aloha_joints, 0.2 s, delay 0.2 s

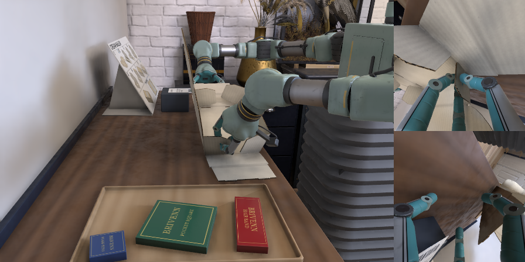R joints 76 59 -74 73 -82 98 70, 529 -310 59, 0 73 -68, 0 68 73, 95, tips 0 -56 146, 48 28 147, -48 28 147. L joints 87 52 -94 106 -95 53 123, 538 141 45, 25 -60 -76, 10 80 -60, 0, tips 0 9 145, 4 -3 147, -5 -5 146. Torso joints 302. Base. Camera 681 941 370, -8 -94 -34, -100 9 1
[1.524, 0.914, -1.634, 1.846, -1.657, 0.933, 2.146, 0.00, 0.000, 0.009, 0.145, 0.004, -0.003, 0.147, -0.005, -0.005, 0.146, 1.318, 1.030, -1.291, 1.272, -1.427, 1.707, 1.219, 0.67, 0.000, -0.056, 0.146, 0.048, 0.028, 0.147, -0.048, 0.028, 0.147, 0.302, 0.000, 0.000, 0.000]

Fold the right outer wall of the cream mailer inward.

[1.517, 0.909, -1.636, 1.834, -1.647, 0.936, 2.138, 0.22, 0.000, -0.014, 0.131, -0.027, 0.015, 0.117, 0.024, 0.014, 0.119, 1.273, 0.932, -1.225, 1.213, -1.293, 1.712, 1.180, 0.49, 0.000, -0.043, 0.146, 0.036, 0.021, 0.147, -0.038, 0.021, 0.147, 0.302, 0.000, 0.000, 0.000]
